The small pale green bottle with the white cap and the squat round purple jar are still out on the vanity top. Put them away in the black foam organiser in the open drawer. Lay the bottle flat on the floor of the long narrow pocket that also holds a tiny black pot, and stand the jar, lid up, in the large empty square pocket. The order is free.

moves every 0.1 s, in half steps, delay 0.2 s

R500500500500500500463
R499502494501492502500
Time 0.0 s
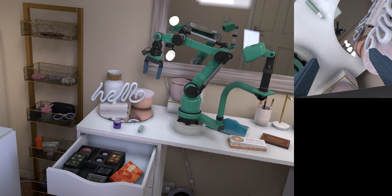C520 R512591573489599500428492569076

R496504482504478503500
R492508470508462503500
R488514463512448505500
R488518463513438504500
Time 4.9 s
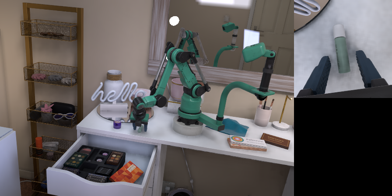C520 R504645536509586551598500482039

hold
hold
hold
R500492500
R500480500
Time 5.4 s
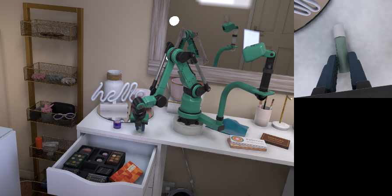C520 R504644536509586550598500482016

R500468500
R500460500
R500462500
R500470500
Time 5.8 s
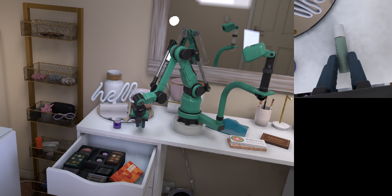C520 R504639536509586550598500482016

R500482500
hold
hold
R497500499
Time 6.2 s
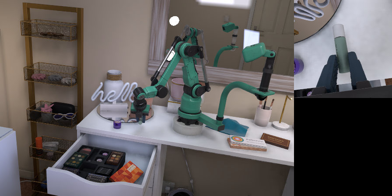C520 R504634536509586550598500482016

R485496492499500503500
R468492485497500504500
R447488475495500507500
R428486467493498508500
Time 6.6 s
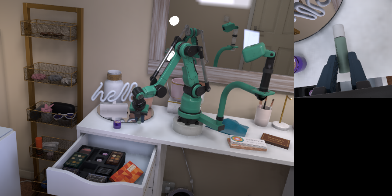C520 R501633535508586550598501482016

R413488456490498512500
R406494451488500513500
R403504450487502513500
R404514452485502514500
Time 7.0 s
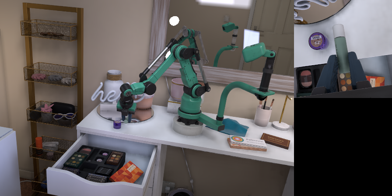C520 R485631527502589545598506482016

R405528453484502513500
R412546457483502511500
R427568465485504510500
R443582475486504507500
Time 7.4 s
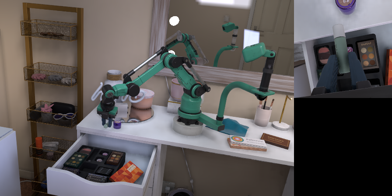C520 R465635517495594535597513479016

R462586487489504505500
R481576498493502504500
R492556502
R496538502
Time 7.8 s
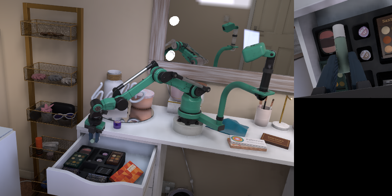C520 R454654513491596526596515475016

R501518502
hold
R500500500
hold
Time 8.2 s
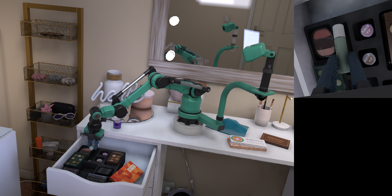C520 R454659513491596526596515475016

R500502500
R502514504
R501524506
R500528504500498500500
R501528502
R500522500
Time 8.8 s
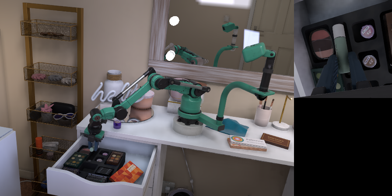C520 R454662514491596526596515475016

R500518500500500500515
R500510500500500500509
R500504500
hold
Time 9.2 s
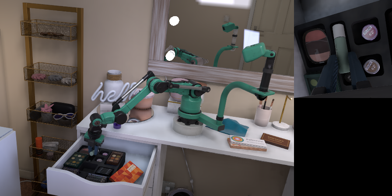C520 R454667514491596526596515476016

hold
hold
hold
hold
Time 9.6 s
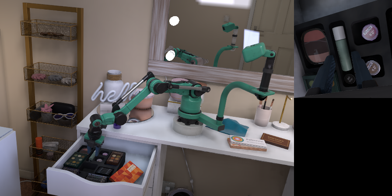C520 R454667514491596526596515476025

R500484500
R501464502
R508442507502492499500
R514426515504480500537
R523422524511460499500
R529424532515442499500
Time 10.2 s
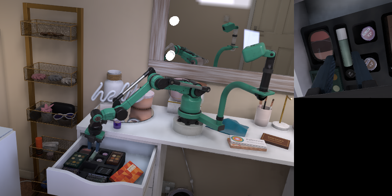C520 R455660515491596526596515479025

R531434536518434500500
R535440539521432501500
R535448539521434501500
R538454539521432501500
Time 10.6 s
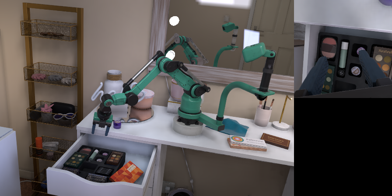C520 R460644521480593530597515518057

R538462541521432501500
R543466546521434503500
R546478548520440504500
R546492544517446503500
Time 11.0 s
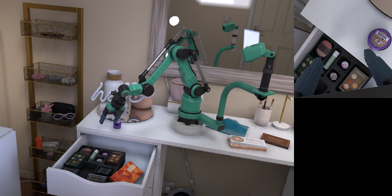C520 R468634530464589529576510565062

R538502535514460502500
R523508524510476502500
R513506512
R504502503500498500500
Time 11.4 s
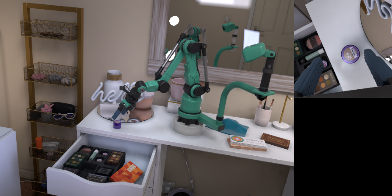C520 R478631539451584523545501589062

hold
hold
R493512504
R483524506
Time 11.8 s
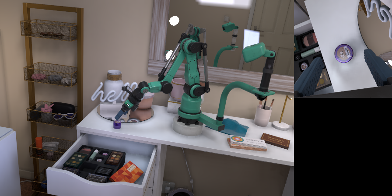C520 R479632540450583522541500591062

R481532507
R485532505
R491530504
R496524502
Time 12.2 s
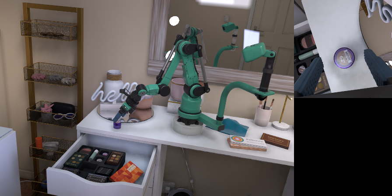C520 R477636542450583522541500591062

R498514501
hold
hold
R500500500500500500460
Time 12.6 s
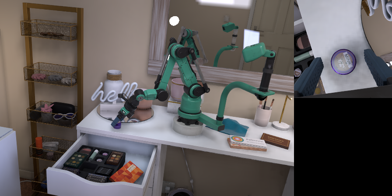C520 R475641542450583522541500591062

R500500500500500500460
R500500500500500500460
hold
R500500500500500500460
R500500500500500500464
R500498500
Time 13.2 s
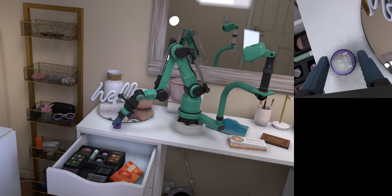C520 R475641542450583522541500591036

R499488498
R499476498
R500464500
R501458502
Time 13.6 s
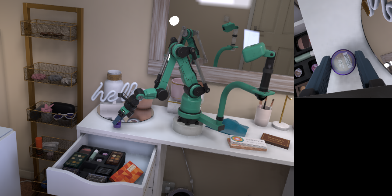C520 R475640542450584522541500591036

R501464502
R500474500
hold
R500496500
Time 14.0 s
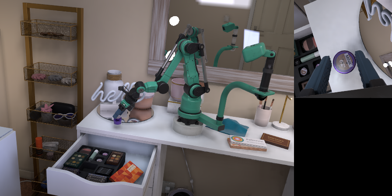C520 R475632542450584522541500591036

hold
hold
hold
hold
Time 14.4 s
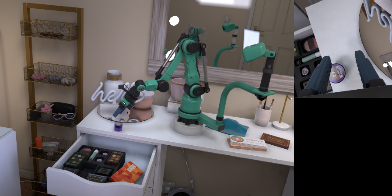C520 R475631542450583522541500591036

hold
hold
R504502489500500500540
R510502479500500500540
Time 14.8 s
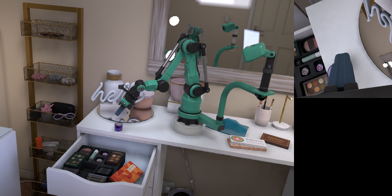C520 R475631542450583522541500591000

R512502474500500500540
R513502476500500500540
R511502477500500500540
R510502479500500500528
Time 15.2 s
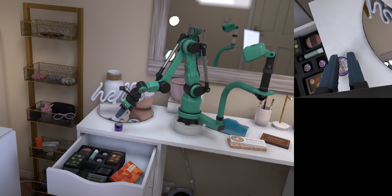C520 R477631538450583522541500591023

R505502488
hold
hold
R496514502
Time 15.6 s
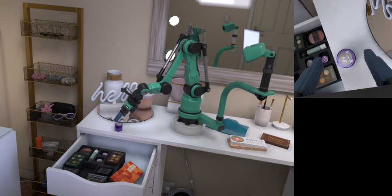C520 R479632535450583523541500591062

R496528504
R494532505
R496532504
R497530504
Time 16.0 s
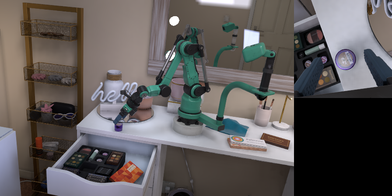C520 R478635535450583522541500591062

R497524504
R498514501
hold
hold
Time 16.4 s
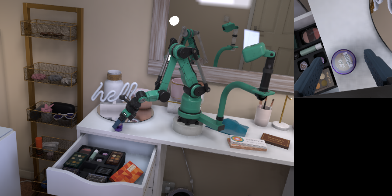C520 R477641536450583522541500591062

R500498500499500498460
R500500500500500500460
R500500500500500500460
hold
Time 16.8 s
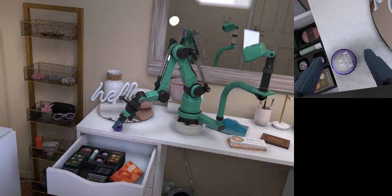C520 R477641536450584522541500591062

hold
R500500500500500500460
R500500500500500500490
R500500500500500500490
